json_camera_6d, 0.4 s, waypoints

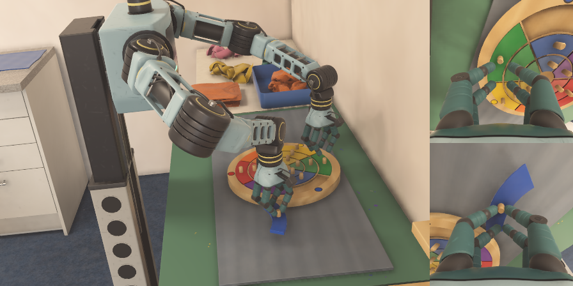R 151 164 1286, 10 88 45, -84 32 -43, 8, tips 19 -12 131, 19 12 131, -19 9 129, -19 -8 129. L 319 14 1513, 7 89 45, -87 27 -40, 19, tips 19 18 131, 19 -17 131, -19 -17 131, -19 17 131. Base. Camera 812, -10 -89 -45
{"right": {"position": [0.151, 0.164, 1.286], "rotation": [0.527, 0.338, -0.780, -0.844, 0.321, -0.431], "gripper": 0.008, "thumb": [0.019, -0.012, 0.131], "index": [0.019, 0.012, 0.131], "middle": [-0.019, 0.009, 0.129], "ring": [-0.019, -0.008, 0.129]}, "left": {"position": [0.319, 0.014, 1.513], "rotation": [0.481, 0.361, -0.799, -0.874, 0.273, -0.403], "gripper": 0.019, "thumb": [0.019, 0.018, 0.131], "index": [0.019, -0.017, 0.131], "middle": [-0.019, -0.017, 0.131], "ring": [-0.019, 0.017, 0.131]}, "base": [0.000, 0.000, 0.000]}

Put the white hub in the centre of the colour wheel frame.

{"right": {"position": [0.161, 0.143, 1.291], "rotation": [0.445, 0.351, -0.824, -0.889, 0.284, -0.359], "gripper": 0.000, "thumb": [0.019, -0.007, 0.129], "index": [0.019, 0.004, 0.128], "middle": [-0.019, 0.008, 0.129], "ring": [-0.019, -0.008, 0.128]}, "left": {"position": [0.321, -0.007, 1.545], "rotation": [0.481, 0.362, -0.799, -0.874, 0.273, -0.403], "gripper": 0.041, "thumb": [0.019, 0.029, 0.131], "index": [0.019, -0.029, 0.131], "middle": [-0.019, -0.029, 0.131], "ring": [-0.019, 0.029, 0.131]}, "base": [0.000, 0.000, 0.000]}
